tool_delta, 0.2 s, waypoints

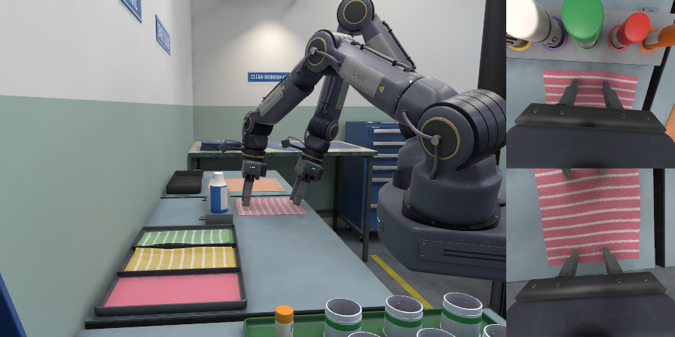R 127 269 1083, -34 94 -3, -7 0 100, 46. L -21 269 1075, -16 99 -1, -7 0 100, 46. Base. Camera 291, 0 16 99, 100 0 0

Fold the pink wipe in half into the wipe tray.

R497500507500500500500 L500500507500500500500 B500500500
